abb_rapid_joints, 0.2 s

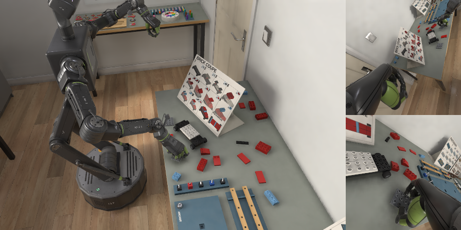R joints 52 70 -83 97 31 -53 85, 475 -439 16, 0 0 -100, 85 -53 0, 20, tips 17 23 106, 17 70 107, 7 44 66, -10 42 58, -22 41 53. L joints 63 66 -37 113 89 -82 2, 446 268 325, 0 0 -100, -77 64 0, 0, tips 17 -42 106, 20 -51 108, 7 -45 64, -10 -42 57, -21 -42 52. Torso joints 466. Base. Camera 389 -1266 1061, 7 73 -68, 99 -14 -5
T_ROB_R: MoveAbsJ [52.0,69.6,-82.5,96.7,30.6,-53.0,85.4], vmax, fine, tool0;
T_ROB_R: g_MoveTo 19.7;
T_ROB_R: Set_thumb [16.6,22.6,106.1];
T_ROB_R: Set_index [16.9,70.3,106.8];
T_ROB_R: Set_middle [6.6,44.3,65.7];
T_ROB_R: Set_ring [-9.9,42.2,58.2];
T_ROB_R: Set_little [-21.7,41.2,53.0];
T_ROB_L: MoveAbsJ [62.6,66.1,-36.7,113.4,89.4,-82.4,2.1], vmax, fine, tool0;
T_ROB_L: g_MoveTo 0.0;
T_ROB_L: Set_thumb [17.3,-42.0,106.4];
T_ROB_L: Set_index [19.5,-50.9,107.6];
T_ROB_L: Set_middle [6.8,-44.6,64.2];
T_ROB_L: Set_ring [-9.7,-42.3,57.0];
T_ROB_L: Set_little [-21.5,-41.5,51.5];
Set_torso [466.1];
Set_base [0.0,0.0,0.0];

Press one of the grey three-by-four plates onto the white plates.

T_ROB_R: MoveAbsJ [55.9,64.9,-79.8,95.9,33.7,-64.3,87.9], vmax, fine, tool0;
T_ROB_R: g_MoveTo 4.7;
T_ROB_R: Set_thumb [16.6,25.9,105.1];
T_ROB_R: Set_index [17.3,66.5,105.7];
T_ROB_R: Set_middle [6.6,43.8,64.1];
T_ROB_R: Set_ring [-10.0,42.5,57.5];
T_ROB_R: Set_little [-21.6,41.6,51.6];
T_ROB_L: MoveAbsJ [62.6,66.1,-36.8,113.3,89.4,-82.4,2.0], vmax, fine, tool0;
T_ROB_L: Set_thumb [21.2,-62.0,91.4];
T_ROB_L: Set_index [23.4,-32.0,92.6];
T_ROB_L: Set_middle [6.8,-44.6,64.3];
T_ROB_L: Set_ring [-9.8,-42.3,57.0];
T_ROB_L: Set_little [-21.9,-41.5,51.9];
